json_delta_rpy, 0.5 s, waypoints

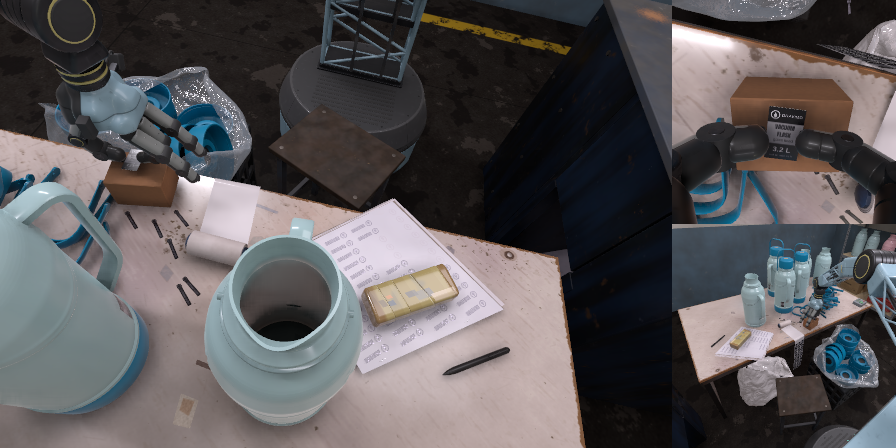R 855 -351 683, -1 1 -100, -17 98 1, 19, tips 0 -24 157, 30 112 166, 0 19 159, -30 112 166. Camera 1232 33 1237, -52 0 -85, -19 97 12

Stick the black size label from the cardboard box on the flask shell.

{"arm": {"position": {"x": -2.1, "y": 5.0, "z": 19.5}, "rotation": {"roll": -0.3, "pitch": -0.3, "yaw": -15.8}, "grip": 0.11, "thumb": {"thumb_x": 0.0, "thumb_y": 0.4, "thumb_z": -0.5}, "index": {"index_x": 0.0, "index_y": -0.3, "index_z": 0.2}, "middle": {"middle_x": 0.0, "middle_y": -1.6, "middle_z": -0.8}, "ring": {"ring_x": 0.0, "ring_y": 0.2, "ring_z": -0.2}}}
